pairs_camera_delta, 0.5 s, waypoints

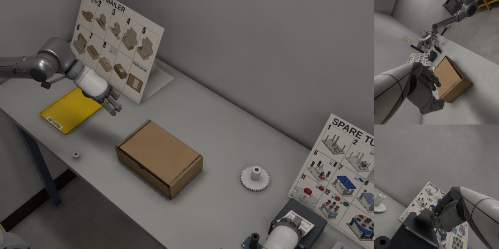R 274 275 1165, 49 1 87, 44 -87 -24, 0, tips 18 44 133, 26 55 135, 7 57 134, -11 47 60. L -244 -54 1378, 31 46 83, -76 -40 50, 30, tips 15 -27 134, 25 -74 135, 6 -73 135, -11 -43 71. Base. Camera 1202, 0 -65 -76

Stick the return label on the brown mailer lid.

R: position x=-13 y=-42 z=-52 rotation rx=+2.0 ry=+1.1 rz=-0.9 thumb thumb_x=-2 thumb_y=+12 thumb_z=-4 index index_x=-2 index_y=-8 index_z=-3 middle middle_x=-1 middle_y=-5 middle_z=-2 ring ring_x=+0 ring_y=+0 ring_z=+0 | L: position x=+26 y=-8 z=+0 rotation rx=-0.6 ry=-4.6 rz=+0.9 grip=+1 thumb thumb_x=+0 thumb_y=+0 thumb_z=+0 index index_x=+0 index_y=+1 index_z=+0 ring ring_x=+0 ring_y=+0 ring_z=+0 | base forward=+0 left=+0 turn_left=+0.0
